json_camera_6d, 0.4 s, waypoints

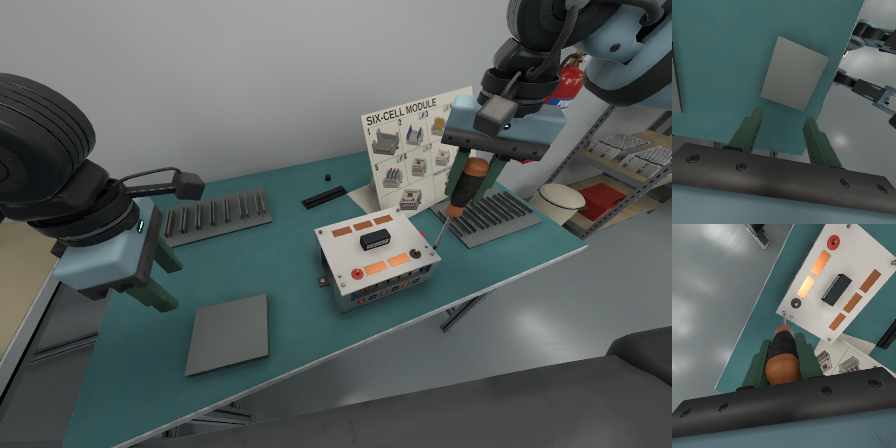R 197 -53 344, 1 70 72, -90 -30 31, 29. L -232 82 311, 0 69 73, 35 68 -64, 52. Base. Head -9 47. Camera 477, 0 -68 -73
{"right": {"position": [0.197, -0.053, 0.344], "rotation": [-0.431, 0.650, -0.626, -0.902, -0.304, 0.306], "gripper": 0.029}, "left": {"position": [-0.232, 0.082, 0.311], "rotation": [0.936, -0.255, 0.243, 0.353, 0.679, -0.644], "gripper": 0.052}, "base": [0.000, 0.000, 0.000], "head": [-0.151, 0.821]}

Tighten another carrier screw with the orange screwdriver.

{"right": {"position": [0.191, -0.067, 0.353], "rotation": [0.030, 0.719, -0.694, -1.000, 0.027, -0.016], "gripper": 0.000}, "left": {"position": [-0.232, 0.083, 0.311], "rotation": [0.936, -0.256, 0.243, 0.353, 0.679, -0.644], "gripper": 0.052}, "base": [0.000, 0.000, 0.000], "head": [-0.151, 0.821]}
